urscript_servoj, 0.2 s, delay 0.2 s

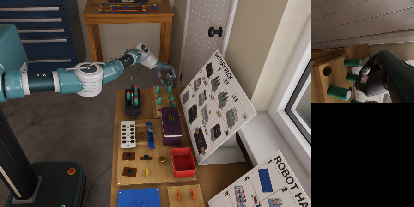R joints 79 -16 -92 42 35 -64 26, 702 188 63, 33 -47 -82, 82 57 0, 6, tips 15 31 125, 15 61 126, 7 44 74, -10 40 66, -21 39 60. Torso joints 602. Camera 563 -749 758, 6 75 -65, 100 -6 2
servoj([1.3843, -0.2773, -1.5987, 0.7400, 0.6040, -1.1167, 0.4552])
rq_move(238)
set_thumb([0.015, 0.031, 0.125])
set_index([0.015, 0.061, 0.126])
set_middle([0.007, 0.044, 0.074])
set_ring([-0.010, 0.040, 0.066])
set_little([-0.021, 0.039, 0.060])
set_torso([0.602])

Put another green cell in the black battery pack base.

rq_move(255)
set_thumb([0.017, 0.049, 0.118])
set_index([0.019, 0.044, 0.119])
set_middle([0.007, 0.044, 0.071])
set_ring([-0.010, 0.040, 0.063])
set_little([-0.021, 0.039, 0.057])
